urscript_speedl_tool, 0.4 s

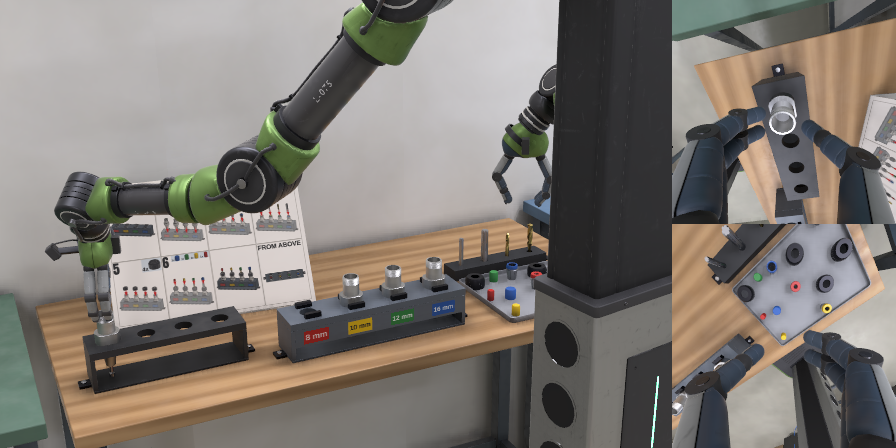R 359 637 1851, 0 100 0, 98 0 -18, 43, tips 0 -31 146, 12 29 147, -12 29 147. L -441 722 1567, 0 100 0, -10 0 99, 39, tips 0 28 145, 12 -28 146, -12 -28 146. Base. Camera 1690, -1 35 94, 100 3 0

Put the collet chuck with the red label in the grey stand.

speedl(in_tool([0.000, 0.000, 0.000, 0.00, 0.00, 0.00]), a=5) # right
rq_move(168) # right
set_thumb([0.000, 0.000, 0.000]) # right
set_index([0.000, 0.000, 0.000]) # right
set_middle([0.000, 0.000, 0.000]) # right
speedl(in_tool([0.000, -0.001, 0.032, 0.00, 0.00, 0.00]), a=5) # left
rq_move(178) # left
set_thumb([0.000, 0.003, 0.000]) # left
set_index([0.000, -0.001, 0.002]) # left
set_middle([0.000, 0.000, 0.000]) # left
set_base([0.000, 0.000, 0.000])
